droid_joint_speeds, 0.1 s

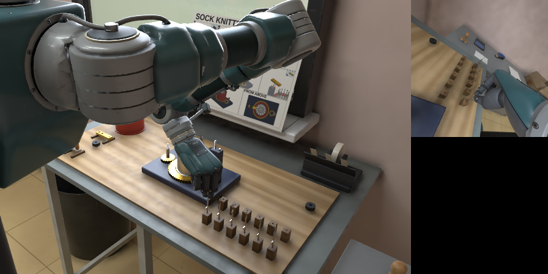R joints 93 23 -132 113 -91 92 17, 361 -159 102, -3 -9 -100, -30 -95 10, 0, tips 15 42 124, 18 53 126, 6 43 70, -10 40 62, -21 39 56. Torso joints 812. Base. Camera -275 -455 636, 79 38 -48, 45 -89 4

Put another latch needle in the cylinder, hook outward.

[0.28, 0.09, 0.14, 0.21, 0.23, 0.18, -0.02, 1.00, 0.000, 0.000, 0.000, 0.000, 0.000, 0.000, 0.000, 0.001, -0.018, 0.001, 0.000, -0.015, 0.000, 0.000, 0.000, 0.000, 0.000, 0.000, 0.00]
